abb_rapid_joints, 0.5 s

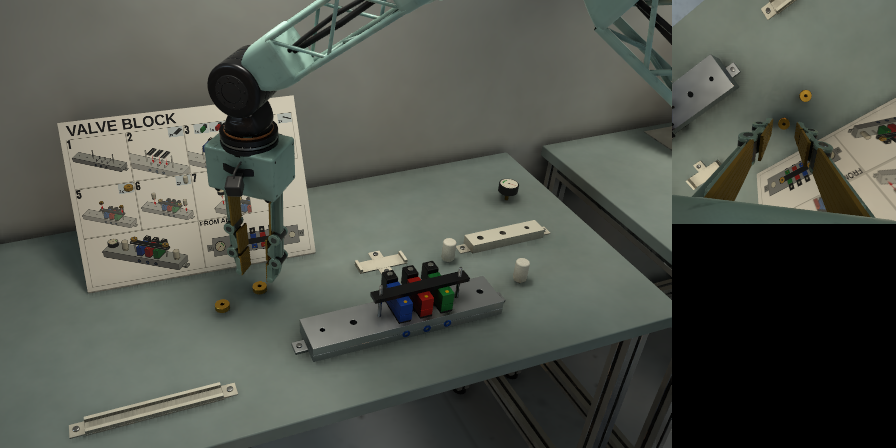R joints 40 48 80 0 53 91, 725 -591 67, 0 0 -100, 74 -67 0, 45. Torso joints 24. Camera 928 338 823, -28 -76 -58, -94 34 1
MoveAbsJ [40.4,47.9,79.5,0.2,52.7,91.4], vmax, fine, tool0;
g_MoveTo 45.4;
Set_torso [24.0];

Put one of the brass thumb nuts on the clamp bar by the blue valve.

MoveAbsJ [40.3,49.4,81.1,-0.1,49.2,91.6], vmax, fine, tool0;
